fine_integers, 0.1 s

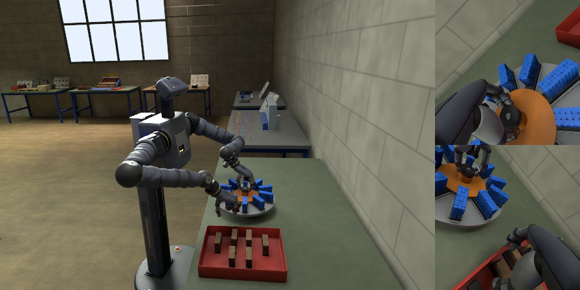R 440 -239 939, 0 0 -100, 79 61 0, 59, tips 15 10 124, 24 83 125, 6 83 125, -10 40 66, -22 39 59. L 459 39 922, 0 0 -100, -100 -8 0, 35, tips 15 -22 124, 24 -72 126, 6 -73 125, -10 -40 64, -22 -39 58. Base. Camera 761 -1270 1645, -31 89 -33, 95 32 -3
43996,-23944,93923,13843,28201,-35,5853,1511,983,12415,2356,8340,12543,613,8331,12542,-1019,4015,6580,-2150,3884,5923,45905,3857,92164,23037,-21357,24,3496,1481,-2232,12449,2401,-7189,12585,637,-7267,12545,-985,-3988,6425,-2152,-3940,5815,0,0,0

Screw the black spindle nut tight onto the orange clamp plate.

44004,-23955,93924,13843,28200,-35,5869,1523,921,12417,2335,8314,12543,616,8402,12547,-1028,4083,6513,-2105,3893,5859,45892,3901,92153,22373,-22051,21,1834,1882,-5927,11001,2141,-4971,11897,518,-5149,11751,-985,-3986,6138,-2094,-3935,5674,10,0,1
